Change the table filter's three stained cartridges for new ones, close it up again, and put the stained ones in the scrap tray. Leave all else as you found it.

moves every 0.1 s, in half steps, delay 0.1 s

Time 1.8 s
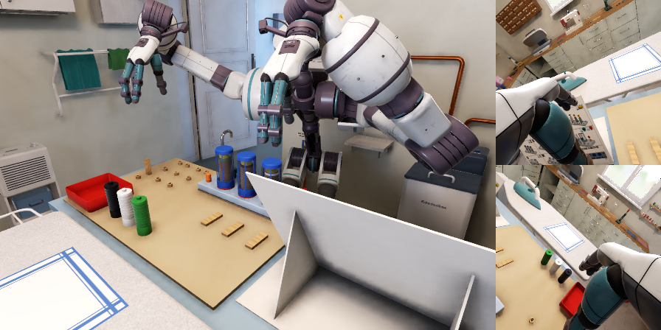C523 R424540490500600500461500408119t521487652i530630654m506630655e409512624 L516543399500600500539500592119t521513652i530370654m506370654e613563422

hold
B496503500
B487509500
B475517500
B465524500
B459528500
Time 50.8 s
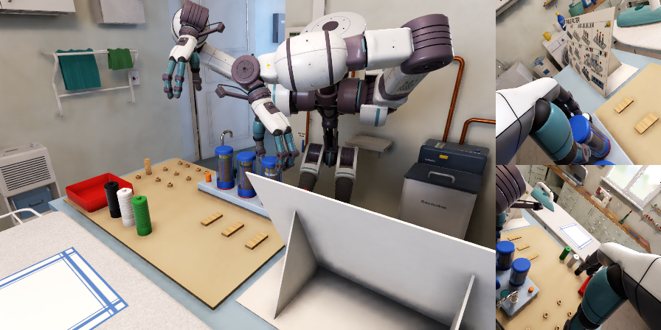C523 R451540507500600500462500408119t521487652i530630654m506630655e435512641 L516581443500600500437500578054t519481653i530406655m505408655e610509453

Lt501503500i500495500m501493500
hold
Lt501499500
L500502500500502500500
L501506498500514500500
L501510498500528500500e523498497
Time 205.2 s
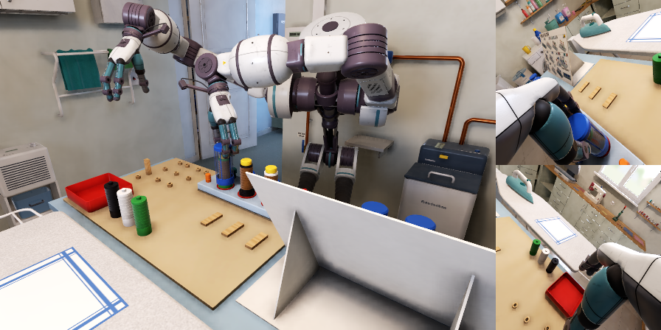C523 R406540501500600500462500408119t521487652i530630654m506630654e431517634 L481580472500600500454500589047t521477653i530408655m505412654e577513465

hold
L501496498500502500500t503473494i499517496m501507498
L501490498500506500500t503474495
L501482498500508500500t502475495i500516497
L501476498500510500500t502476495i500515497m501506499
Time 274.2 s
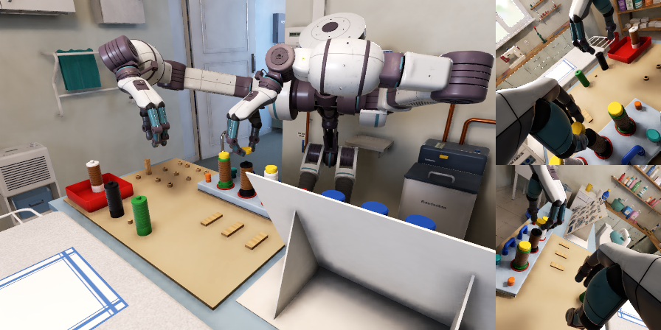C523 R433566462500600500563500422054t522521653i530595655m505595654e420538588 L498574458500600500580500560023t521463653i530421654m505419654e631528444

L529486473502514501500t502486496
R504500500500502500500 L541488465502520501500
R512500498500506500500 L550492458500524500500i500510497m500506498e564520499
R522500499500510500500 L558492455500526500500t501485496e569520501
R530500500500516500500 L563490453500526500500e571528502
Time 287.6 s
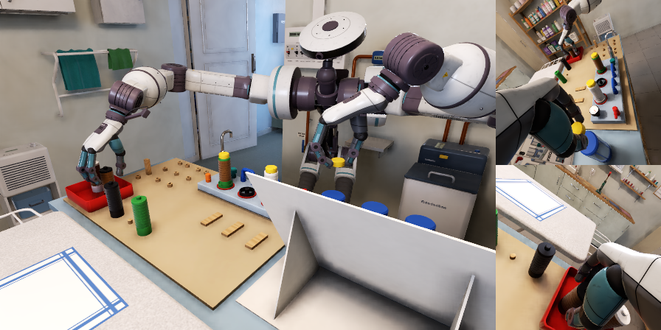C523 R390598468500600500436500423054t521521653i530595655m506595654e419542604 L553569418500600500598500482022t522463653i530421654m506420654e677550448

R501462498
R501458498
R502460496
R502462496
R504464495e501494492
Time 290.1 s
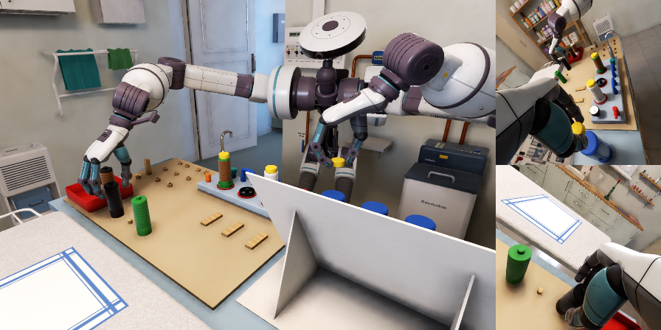C523 R404597443500600500439500421054t521521653i530595655m506595654e422534580 L553569418500600500598500482022t522463653i530421654m506420654e677550448

hold
R500502500
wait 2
Rt500503500i500498500m500499500
Rt500506500i500494500m500496500
Rm500496500
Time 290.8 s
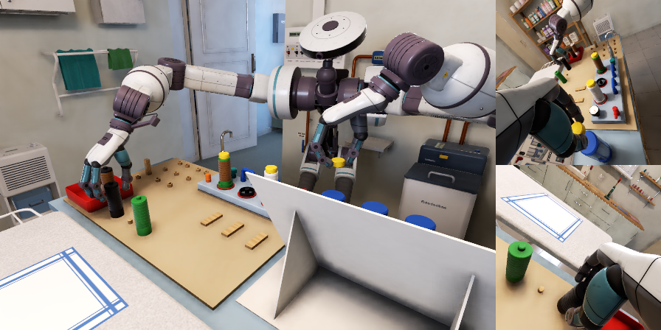C523 R404599443500600500439500421052t521522653i530594655m506595654e422535580 L553569418500600500598500482022t522463653i530421654m506420654e677550448

Rt500504500i500494500m500496500
Rt500503500i500494500m500496500
Rt500503500i500494500m500496500
Rt500503500i500494500m500496500
Rt500503500i500494500m500496500
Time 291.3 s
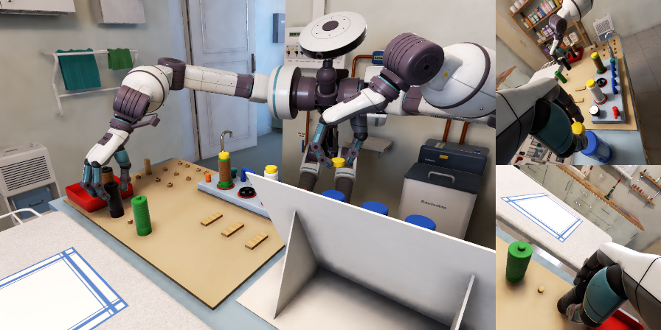C523 R404599443500600500439500421037t521528653i530584655m506588654e422535580 L553569418500600500598500482022t522463653i530421654m506420654e677550448

Rt500504500i500494499m500496500
Rt500499500i500499499m500496500
Rm500496500
R500494500m500496500
R500486500t500502500i500501500m500501500
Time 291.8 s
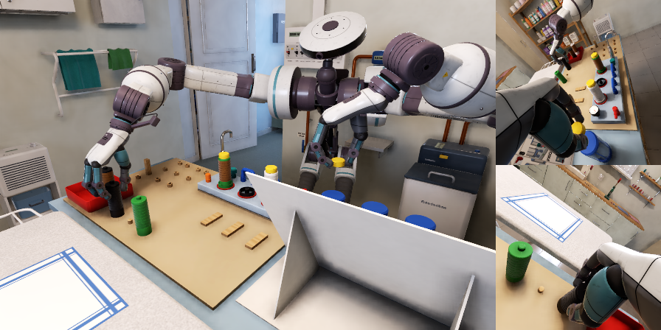C523 R404599443500600500439500421033t521528653i530581654m506582654e422535580 L553569418500600500598500482022t522463653i530421654m506420654e677550448

R500474500t501512498i500495499m500499499
R500464500t502521495i500489497m500496498
R503460499t502526493i500484495m500491497e502494501
R506462500
R511470500i499483495m501490497
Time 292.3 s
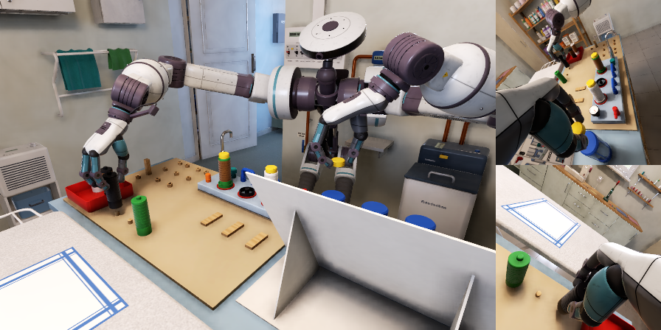C523 R405591443500600500439500421028t522533653i530580654m505582654e422533580 L553569418500600500598500482022t522463653i530421654m506420654e677550448

R518472499
R532478501500498500500
R547484502
R563490500500498500500
R576492495500496500500
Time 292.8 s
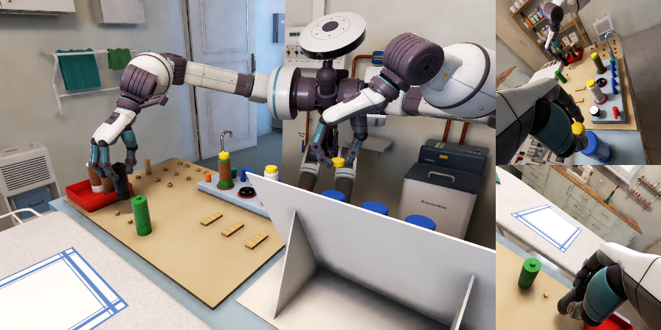C523 R413585444500600500439500421028t522532653i530580654m506582654e423530580 L553569418500600500598500482022t522463653i530421654m506420654e677550448

R581492493e505490487
R581496493501496498500e505492483
R580498497501496498500e506490485
R576496500500496500500e506488485
R576496500502496501500
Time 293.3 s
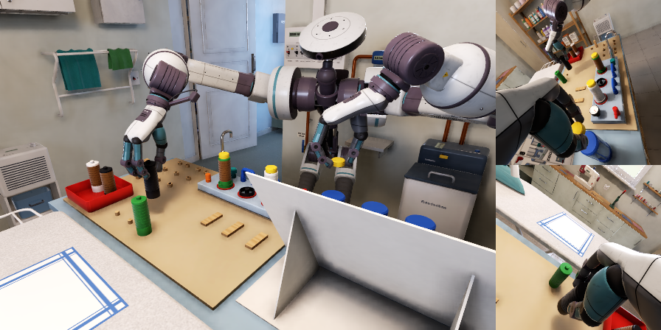C523 R435584442500600500442500418028t522532653i530580654m506582654e424527578 L553569418500600500598500482022t522463653i530421654m506420654e677550448

R578492494501496498500
R583494494501496498500
R585494495
R582494496500496500500e512486471
R579494499e512490471 Lt499485496
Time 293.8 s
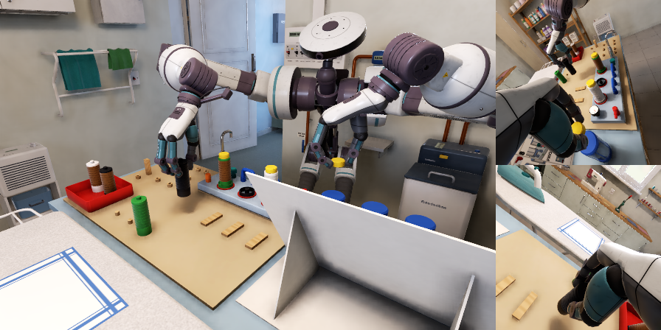C523 R457582441500600500445500417028t522532653i530580654m506582654e427522571 L553569418500600500598500482022t522463653i530421654m506420654e677550448

R576494500501496498500
R576492500
R575492501500496500500
R574494505
R560496512e511490483
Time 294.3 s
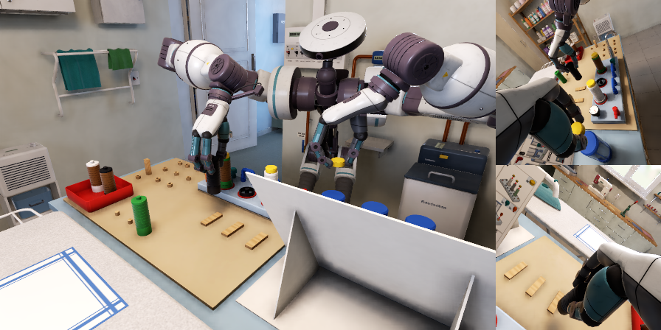C523 R479580441500600500448499415028t522532653i530580654m506582654e431517564 L553569418500600500598500482022t520463653i530422654m506420654e677550448

R548498520501498498500e505496493
R537500524e502494501
R534496527e501490503
R534500532e500494504 Lt502485496
R534500534e501494507
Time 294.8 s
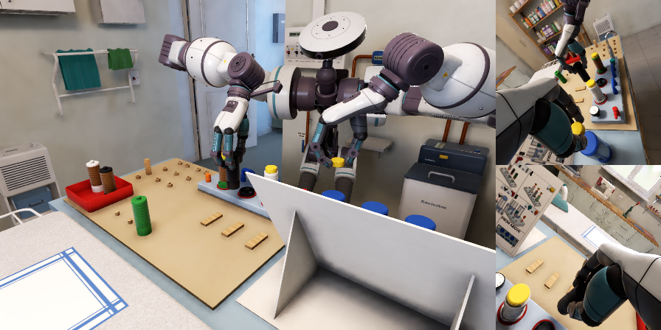C523 R491580447500600499448500414028t522532653i530580654m506582654e433514562 L553569418500600500598500481022t521463653i530422654m506420654e677550448

R532504537e501494507
R528502536502500501500e500494506
R521506528
R514510519
R509514510
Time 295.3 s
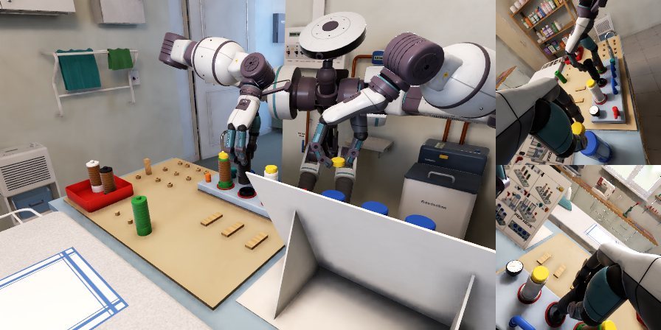C523 R498581456500600500449500414028t522532653i530579654m506582654e433513563 L553569418500600500598500482022t521463653i530422654m506420654e677550448

R505516504
R502518501
R500514500
R500508500
hold
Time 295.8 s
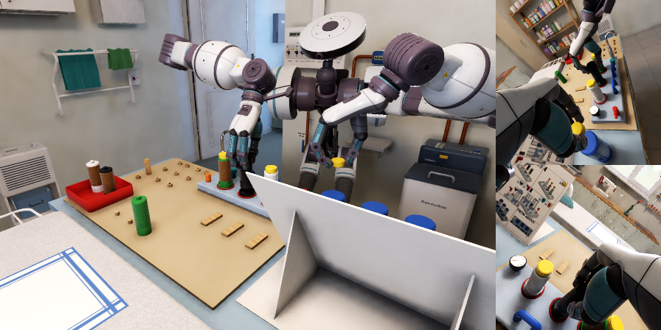C523 R499585457500600500448500414028t522532653i530579654m506582654e433514563 L553569418500600500598500482022t521463653i530422654m506420654e677550448

hold
hold
R501502503
R501504503
R501506503499500497500
R499510502
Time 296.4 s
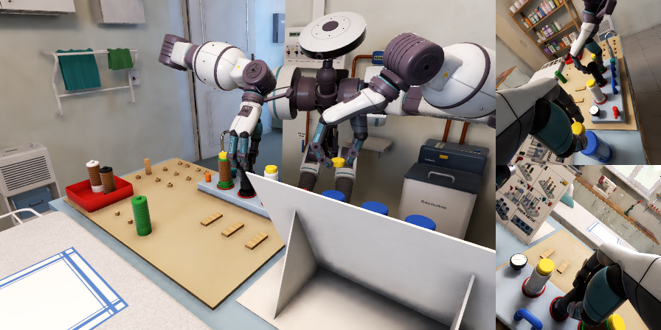C523 R499586457500600500449500414028t522532653i530579654m506582654e433514563 L553569418500600500598500482022t521463653i530422654m506420654e677550448

R499512502
R502512501
R503514499
R501514498
R498514499
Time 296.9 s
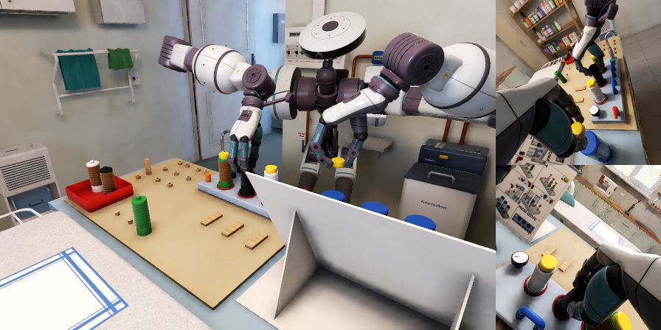C523 R499589457501600500449500414028t522532653i530579654m506582654e432516563 L553569418500600500598500482022t521463653i530422654m506420654e677550448

R498514499
R498514499
R500512500
R499510502
R499512502
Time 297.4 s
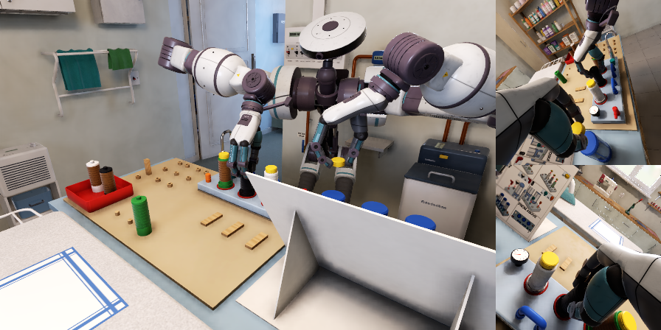C523 R499592457501600499448500414028t522532653i530579654m506582654e432517562 L553569418500600500598500482022t521463653i530422654m506420654e677550448

Re497512497
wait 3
R499508502
R499506502t501523493i499485495m500490496
R500504500
R500502500t500518496i500488497m501493498
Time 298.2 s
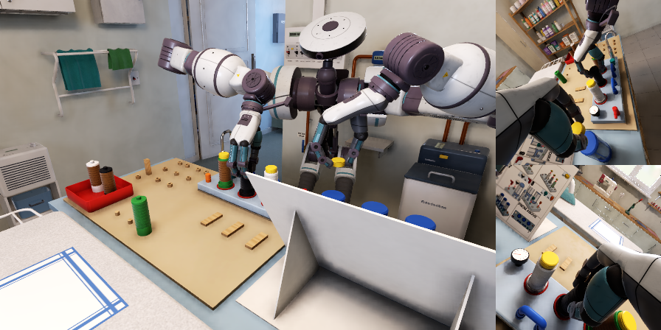C523 R499592457501600499449500414028t521532653i530579654m505581654e432518562 L553569418500600500598500482022t521463653i530422654m506420654e677550448

Rt500506499i500496499m501498499 Lt503485496
Rt501500500i500501500m501500500
Rt501500500m500501500
Rt501500500i500501500m500501500
Rt500499500i500501500m500501500
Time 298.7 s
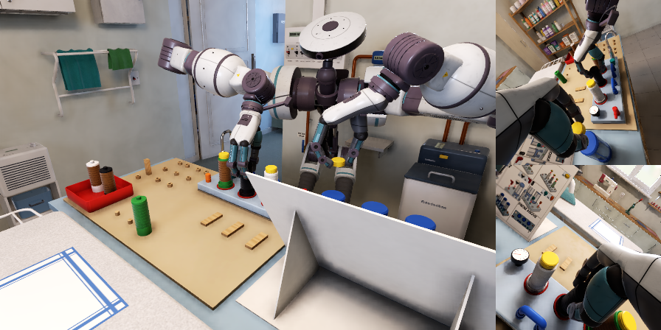C523 R499592457501600500449500414032t522530653i530581654m506583654e432518562 L553569418500600500598500482022t523463653i530421654m506420654e677550448

Rt500497500i500503500m500503500
Rt500493500i500509500m500508500
Rt500491500i500512500m500511500
Ri500510500
Rt500497500
Lt500485496
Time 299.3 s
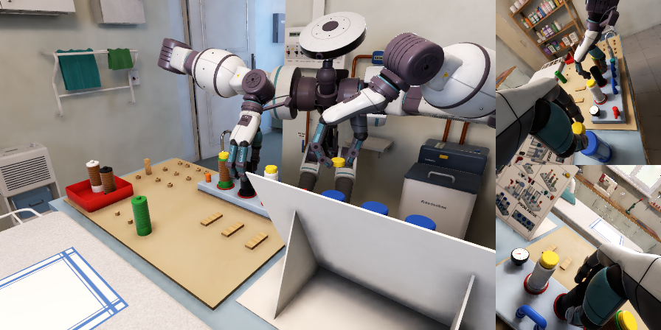C523 R499592457501600500449500414052t522521653i530593654m506594654e432518562 L553569418500600500598500482022t523463653i530421654m506420654e677550448

hold
hold
R500492500
R500484500
R502472501
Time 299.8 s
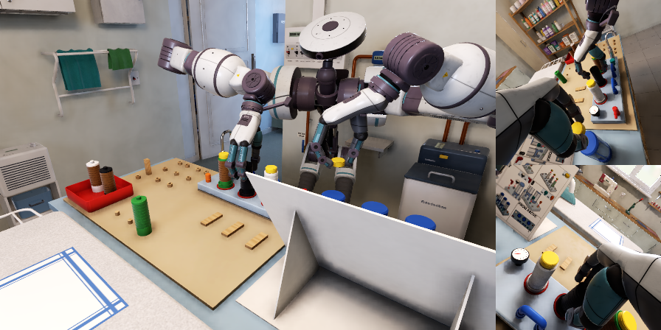C523 R499591457501600500449500414054t522521653i530595654m506595654e432517562 L553569418500600500598500482022t522463653i530421654m506420654e677550448

R502462501
R502454501
R500452500
R498452499e505486509
R497454501501500503500e503488508
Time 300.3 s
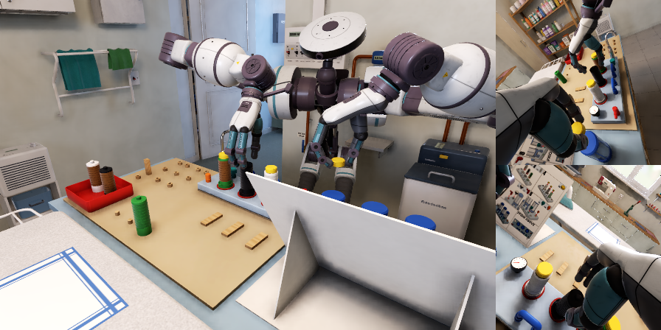C523 R499581457501600500448500414054t522521653i530595654m506595654e433512564 L553569418500600500598500482022t522463653i530421654m506420654e677550448

R493460501501498503500
R487462499500496500500
R474470500500488500500 L494502504500498500500
R461480499500480500500 L487502510500496500500
R446488499500474500500 L475502518500490500500
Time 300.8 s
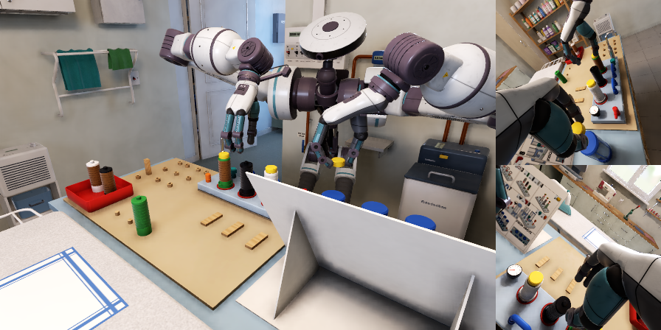C523 R496570457500600500453500412054t522521653i530595654m506595654e433511569 L553569418500600500598500482022t522463653i530421654m506420654e677550447

R435494501500470500500 L465500522500484500500
R432496502500470500500e469546552 L453500530500480500500e486480496
R435494501500470500500 L444500539500476500500
R435494501499470497500 L440502544498472499500
R436492501499470497500 L441504547497470501500
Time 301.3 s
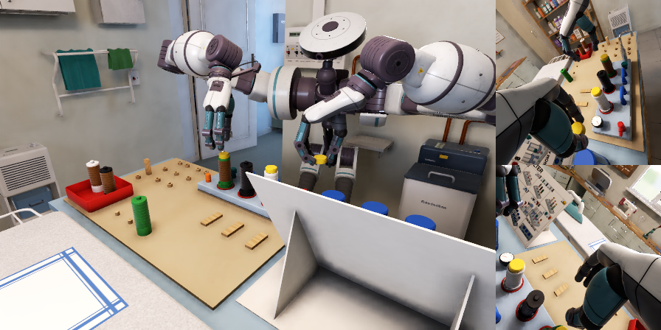C523 R480568457499600501478500402054t522521653i530595654m506595654e426520582 L542569426500600501600500498022t522463653i530421654m506420654e673547446

R436494501500470500500 L439502548499470502500e468470493
R441496501500470500500 L437500547499470502500
R443496502500470500500 L432500547499470502500
R445494503498470499500 L430502547499470502500
R448498504498472499500 L434502544500470500500e435464494
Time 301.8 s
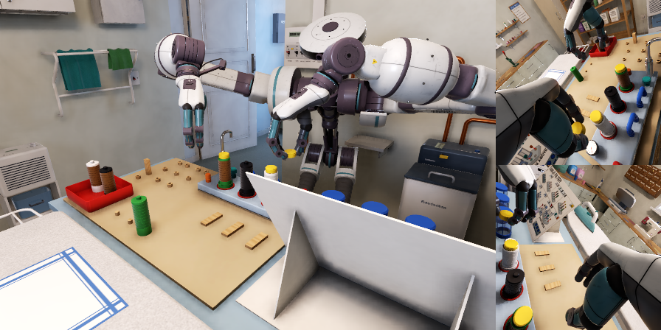C523 R463566458500600500507500400054t522521653i530595654m506595654e422528590 L525570439500600500596500527022t522463653i530422654m506420654e662539444

R451500508500472500500 L438506543500472500500e436464497
R451502508500470500500 L445506538497474501500e438472498
R450504505500470500500 L454508531497478501500e446478499
R450502505500470500500 L466508525499484502500
R451502508502470501500 L474512520500490500500
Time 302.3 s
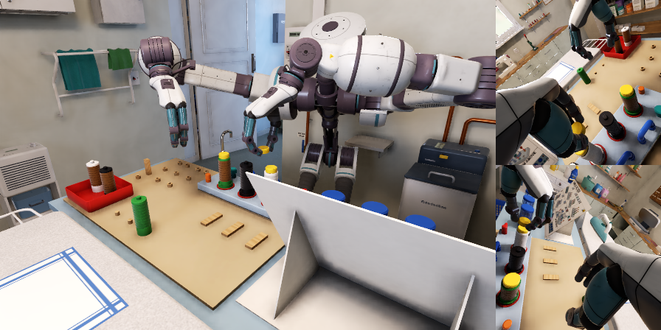C523 R449566459500600499535499406054t522521653i530595654m506595654e421533593 L509571449500600500586500550022t522463653i530422654m506420654e645531443

R451500508502472501500e497516486 L479514515500492500500
R456502507500474500500 L480518516500494500500
R461504505500478500500 L479520519500496500500
R469502502502482501500 L479520519500494500500
R480500500502488501500 L480520516499494502500
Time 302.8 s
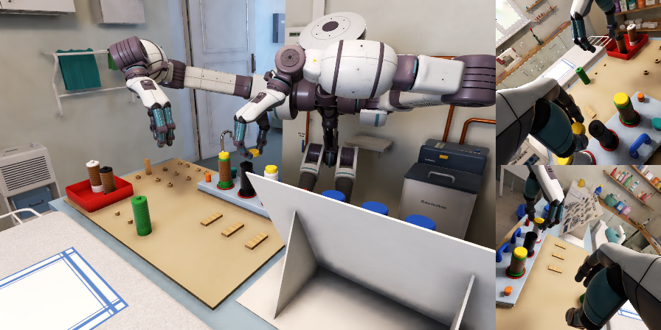C523 R437567461500600499558499418054t522521653i530595654m506595654e420537590 L503576454500600500582500557022t522463653i530422654m506420654e637531443

R489498500502492501500 L484520513499496502500
R496498500 L487516510500496500500
L490510509e484494502
hold
L499500502
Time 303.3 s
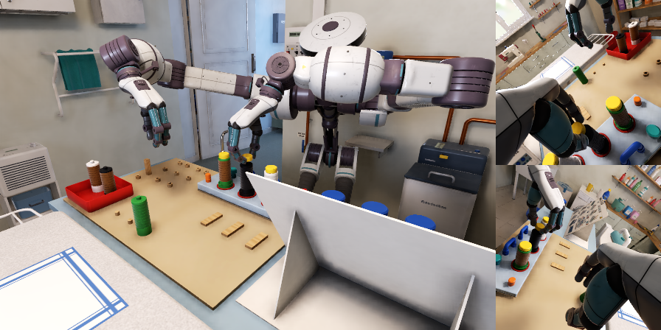C523 R433566462500600500563500423054t522521653i530595654m506595654e420536588 L498580458500600500580500560022t522463653i530422654m506420654e632531443

hold
hold
hold
hold
L499502502499500502500
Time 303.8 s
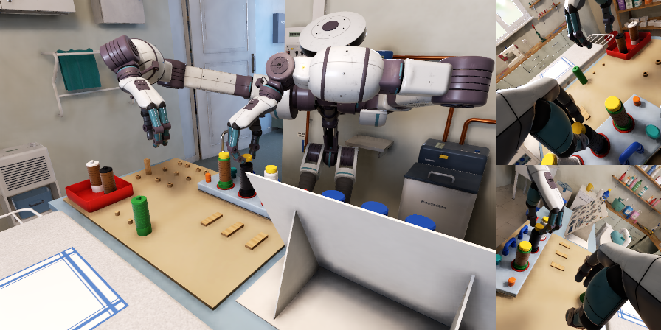C523 R433566462500600500563500422054t522521653i530595654m506595654e420536588 L498580458500600500580500560022t522463653i530422654m506420654e632531443

L499502502497500503500
L499504502497500503500
Lt499485496
L501504503499500502500
L501502503498500504500
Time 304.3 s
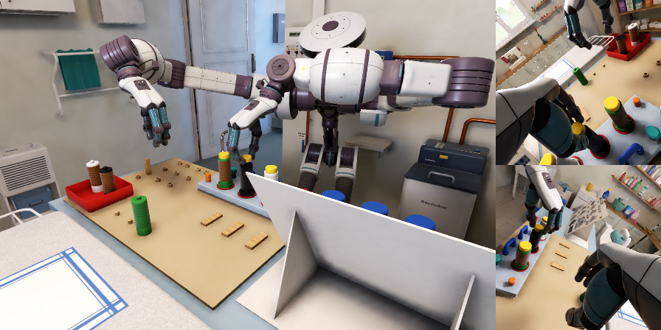C523 R433566462500600500563500422054t522521653i530595654m506595654e420536588 L498581458498600498580503560022t521463653i530422654m506420654e632531443

hold
L500502500
hold
hold
hold
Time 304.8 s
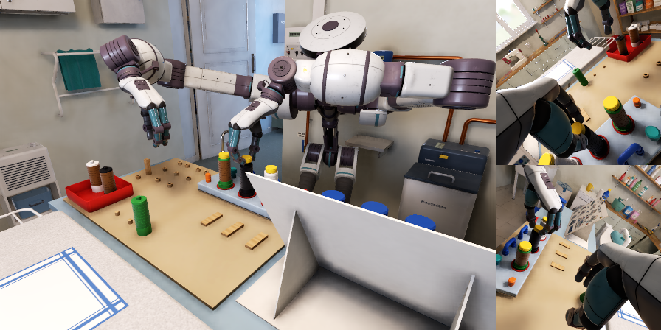C523 R433566462500600500563500422054t522521653i530595654m506595654e420536588 L498582459496600498580504560022t521463653i530422654m506420654e633532443

L499500502
L498502504
L499504502497500501500t502485496
L500506500
L500506500500500500500
L499508502
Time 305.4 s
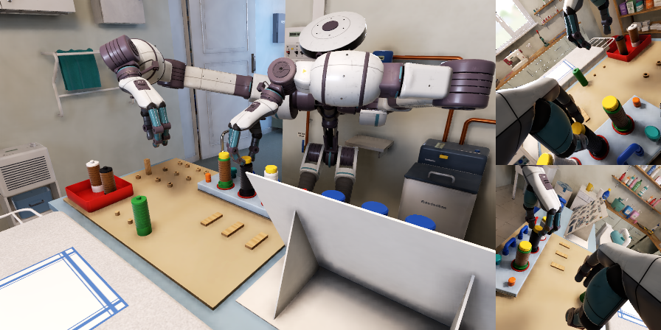C523 R433566462500600500563500422054t522521653i530595654m506595654e420536588 L498582459496600497580505560022t521463653i530422654m506420654e632532443

L500506500
L500504500
hold
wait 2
Lt501493498i500505499m500503499
Lt500501500i500501500m500501500
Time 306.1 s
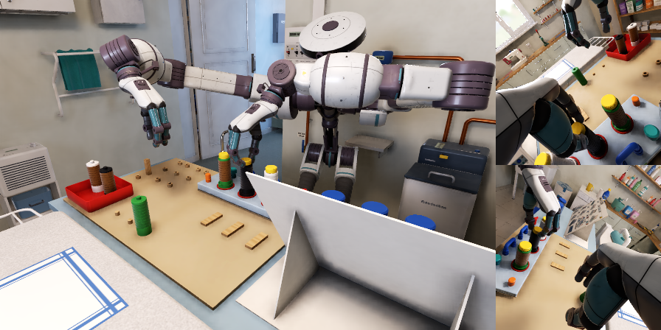C523 R434566462500600500563500422054t522521653i530595654m506595654e420536588 L498584459496600497580505560022t521463653i530422654m506420654e632533442

Li500499500m500499500
hold
Lt500499500i500499500m500498500
Lt500501500i500499500
Lt500505500i500495500m500495500
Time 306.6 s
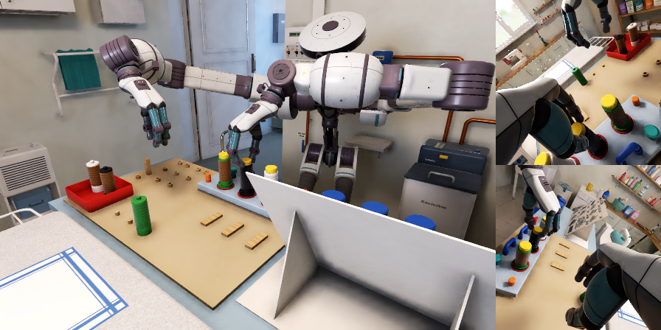C523 R433566462500600500563500422054t522521653i530595654m506595654e420536588 L498584459496600497580505560027t521466654i530420655m506418654e632533442

Lt500510500i500490500m500492500
Li500490500m500491500
Li500494500m500495500
hold
hold
